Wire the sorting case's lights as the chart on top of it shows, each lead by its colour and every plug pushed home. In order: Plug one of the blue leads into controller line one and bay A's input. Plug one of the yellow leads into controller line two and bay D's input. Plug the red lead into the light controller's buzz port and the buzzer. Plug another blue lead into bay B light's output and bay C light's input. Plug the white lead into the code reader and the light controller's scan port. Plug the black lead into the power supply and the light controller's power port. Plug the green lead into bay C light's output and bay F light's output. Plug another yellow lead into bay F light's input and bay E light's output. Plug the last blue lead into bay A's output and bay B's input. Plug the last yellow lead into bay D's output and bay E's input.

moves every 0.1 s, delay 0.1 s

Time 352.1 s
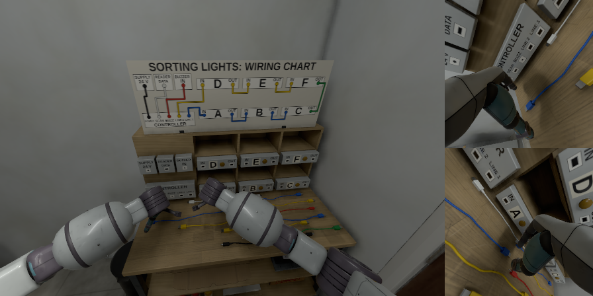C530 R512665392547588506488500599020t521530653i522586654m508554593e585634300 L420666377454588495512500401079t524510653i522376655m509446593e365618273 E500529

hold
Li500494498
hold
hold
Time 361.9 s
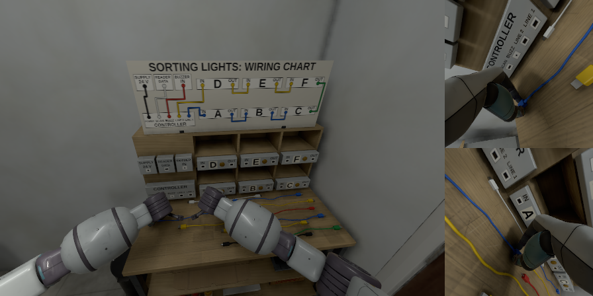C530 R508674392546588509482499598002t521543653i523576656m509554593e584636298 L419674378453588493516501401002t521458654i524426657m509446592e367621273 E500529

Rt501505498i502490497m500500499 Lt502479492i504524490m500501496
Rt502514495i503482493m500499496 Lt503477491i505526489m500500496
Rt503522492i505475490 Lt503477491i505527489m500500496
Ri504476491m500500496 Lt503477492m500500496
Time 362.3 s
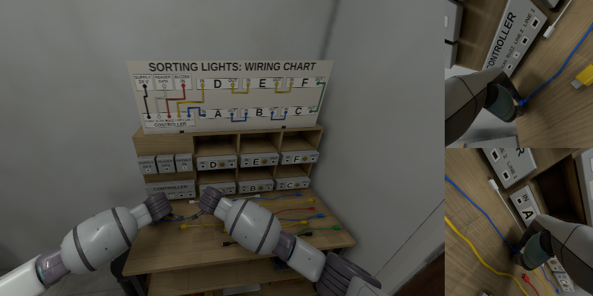C530 R508674392546588509482499598000t521544653i524574655m509554590e584636298 L419674378453588493516501401000t521456653i525427656m509446588e367621273 E500529

Rm500500496 Lm500500496
Rm500500496 Lm500500496
Rt503521492m500500496
Lt505477492m500500496
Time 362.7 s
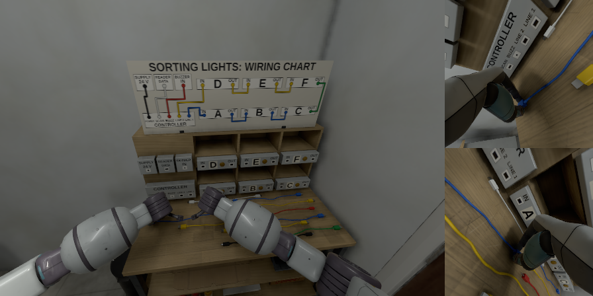C530 R508674392546588509482499598000t521544653i524574655m509554585e584636298 L419674378453588493516501401000t520456653i525427656m509446583e367621273 E500529

R501502500m500500496 L501503500
R500501500 L501502500
R500498500m500500496 L501499500m500498498
R500495500 L501496500
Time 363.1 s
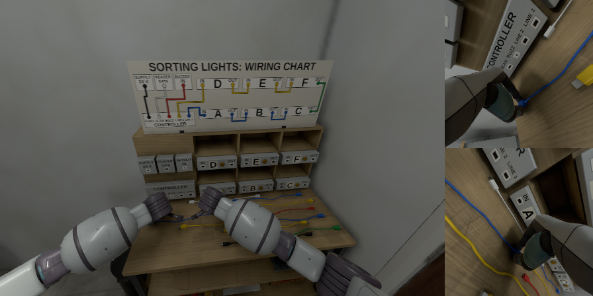C530 R508674391546588509482500598000t521544652i524574655m509554581e584636298 L419673377453588493516501401000t521456653i526427656m509446579e367621273 E500529

R500492501t504519493i504479492m500501498 L500493500t505479493i502525491
R499492501t503512496i503486495m500502498 L501492499t505486496i501518494
R499494500t502508498i501489497 L501494499t504490497i501514496
R499494500t502509498 L500495500
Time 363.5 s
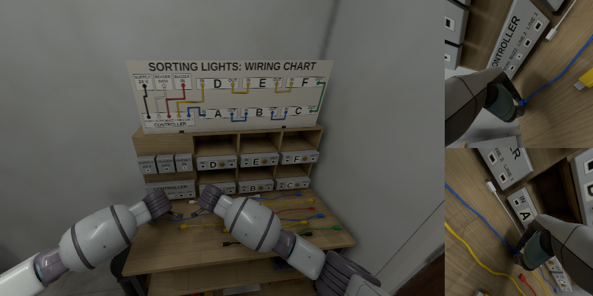C530 R508671392546588509482500598001t521543653i524574655m509556578e584635299 L419670377453588493516500401002t522458653i524427656m509444578e367620273 E500529

R499493500i501490497 L500494500
R498493499 L501494500t502488497
R499495499 L501496500
R500497499 L500497500
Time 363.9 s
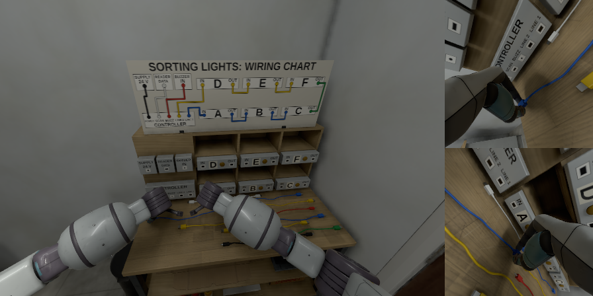C530 R508667391546588509482500598002t521542653i524574655m509556578e583635299 L420668377454588493516500401002t522458653i524427656m509444578e367619274 E500529

hold
R500501500
hold
hold
hold
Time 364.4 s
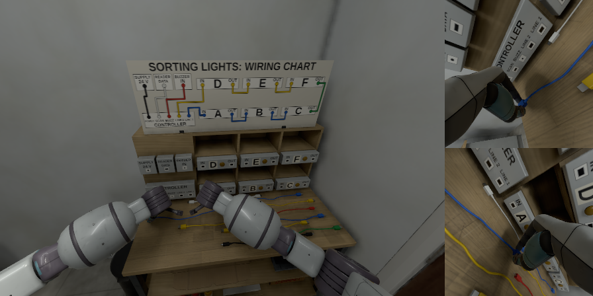C530 R508667391546588509482500598002t521542653i524574655m509556578e583634299 L419667377453588492516500401002t522458653i524427656m509444578e367619274 E500529

hold
L500500500
R500500500 L500499500
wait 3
L500501500500501500500
R501500499 L501500500
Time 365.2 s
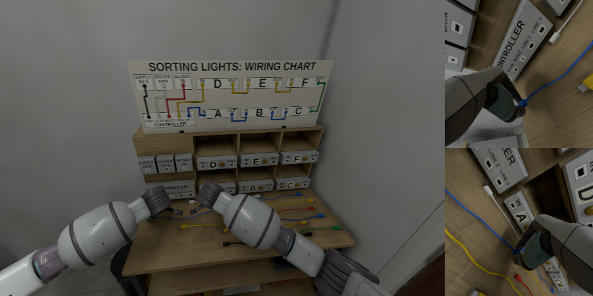C530 R508667391546588509482500598002t521542653i524574655m509556578e583634299 L419667377453588493516500401002t522458653i524427656m509444578e367619274 E500529

R501499500 L501500500500502500500
R502498500 L501499500500504500500
R502497500 L501499500500505500500
R502497500 L501499500500506499500
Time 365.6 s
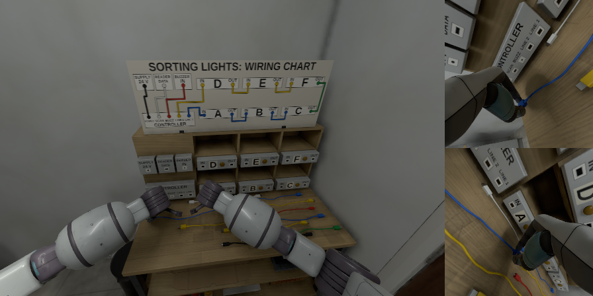C530 R508666391546588509482500598002t521542653i524574655m509556578e584634299 L420667377453588495512500401002t522458653i524427656m509444578e366618273 E500529

R501496500 L501499500500507499500e492492497
R502495501 L502498501500509500500
R503495501 L503498502500510500500
R503495501 L503497502500511500500
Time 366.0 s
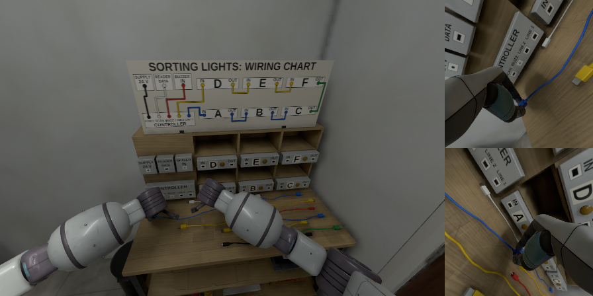C530 R509664392546588509482500598002t521542653i524574655m509556578e585634300 L421666378453588501498500400002t522458653i524427656m509444578e363615272 E500529

R503494500 L503497501500512499500
R503494501500501500500 L503497501500512499500
R501496501500502501500 L502497501500512499500t502485496i503515495
R499498502501502501500 L503497501500512499500t502487496i502514495
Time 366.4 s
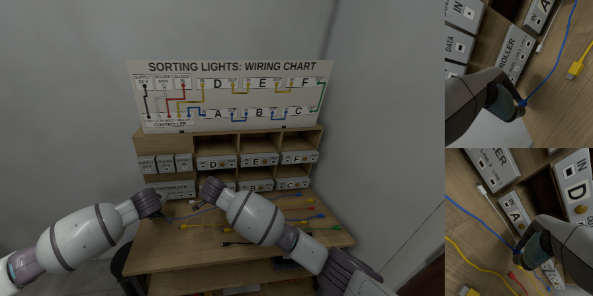C530 R510662392546589508483500599002t521542653i524574655m509556578e585633300 L422664379454588509481500402002t522458653i524427656m509444578e359612269 E500529

R499500502501502501500e499498501 L503497501500512500500t502486496
R500500502501503501500 L503497502500513500500t502484495i502517494
R499499502502503501500t503511497 L503496502500513499500t502486496i503515495
R498500501502503502500 L503497501500512499500t502484495i503517495
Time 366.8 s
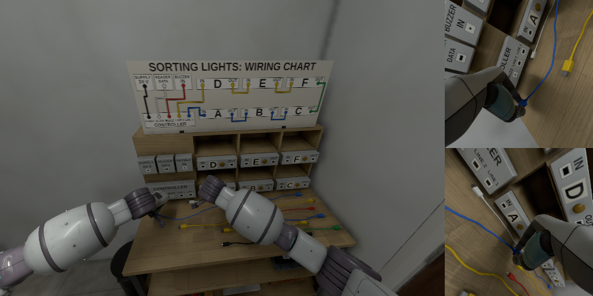C530 R510662393545589508487498599002t522542653i524574655m509556578e584633301 L424663380456588517463500407002t522458653i524427656m509444578e355608267 E500529

R498500501501503502500 L502497501500512499500t502482494i503519493
R499500502501503501500 L502497501500512499500t502484495i502518494
R499500502501503501500 L502497501500512500500t502487496i502514495
R499500502501503501500 L503498501500513500500t502484495i503516494
